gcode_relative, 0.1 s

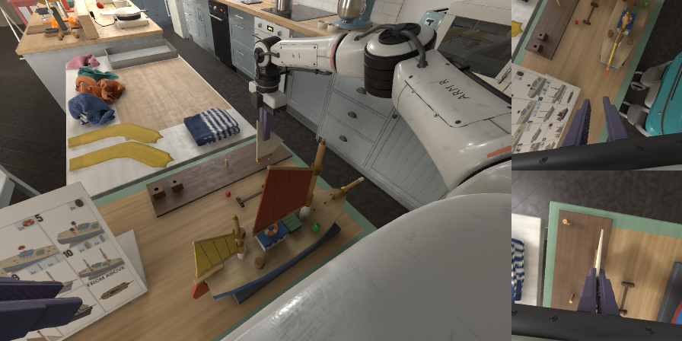R 607 -372 135, 0 0 -100, -100 -1 0, 3. L 293 114 319, 14 -24 -96, -86 -52 0, 24. Base. Head -32 47. Camera 138 -42 577, 58 -36 -73, -53 -85 0

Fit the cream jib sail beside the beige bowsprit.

T1 G91 G1 X-4.6 Y-0.2 Z7.1 A0.0 B0.0 C0.0 S0.8
